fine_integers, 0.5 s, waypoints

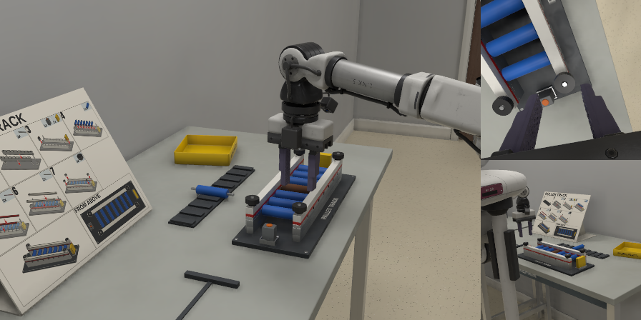R 661 74 949, 0 0 -100, -83 56 -1, 44. Base. Camera 812 1077 1354, -4 -94 -34, -100 4 -1
66125,7374,94862,-14706,27736,-76,4419,0,0,0

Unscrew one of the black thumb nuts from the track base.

65968,7622,94077,-6516,30717,-73,4419,-9,-3,-3
